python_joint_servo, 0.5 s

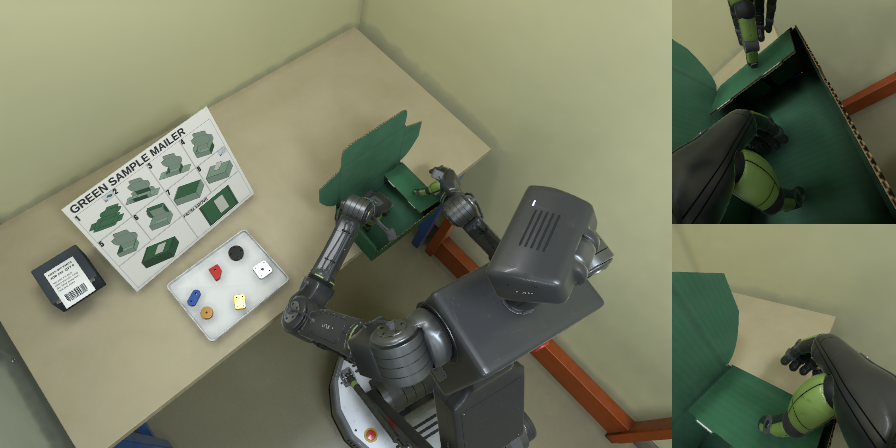R joints 3 13 -27 131 -29 -96 100, 436 -187 101, 58 23 -78, 38 -93 1, 70, tips 17 4 125, 21 89 125, 4 89 125, -13 90 121, -27 91 108. L joints 36 19 -54 98 49 -67 -15, 426 -27 17, 2 0 -100, -35 94 -1, 58, tips 15 -11 124, 21 -84 125, 4 -84 125, -12 -84 121, -28 -86 109. Torso joints 439. Base. Camera -32 475 1280, 35 -28 -89, -48 -87 8
right.servo_j([0.046, 0.230, -0.469, 2.282, -0.513, -1.672, 1.746])
right.gripper.move(0.070)
right.move_thumb(0.017, 0.004, 0.125)
right.move_index(0.021, 0.089, 0.125)
right.move_middle(0.004, 0.089, 0.125)
right.move_ring(-0.013, 0.090, 0.121)
right.move_little(-0.027, 0.091, 0.108)
left.servo_j([0.622, 0.329, -0.936, 1.711, 0.848, -1.177, -0.259])
left.gripper.move(0.058)
left.move_thumb(0.015, -0.011, 0.124)
left.move_index(0.021, -0.084, 0.125)
left.move_middle(0.004, -0.084, 0.125)
left.move_ring(-0.012, -0.084, 0.121)
left.move_little(-0.028, -0.086, 0.109)
torso.move(0.439)
base.move(0.000, 0.000, 0.000)

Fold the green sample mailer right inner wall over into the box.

right.servo_j([0.069, 0.232, -0.489, 2.155, -0.521, -1.707, 1.805])
right.gripper.move(0.073)
right.move_thumb(0.013, 0.001, 0.124)
right.move_middle(0.004, 0.089, 0.126)
left.servo_j([0.604, 0.336, -0.942, 1.693, 0.844, -1.160, -0.272])
left.gripper.move(0.062)
left.move_thumb(0.017, -0.006, 0.125)
torso.move(0.438)
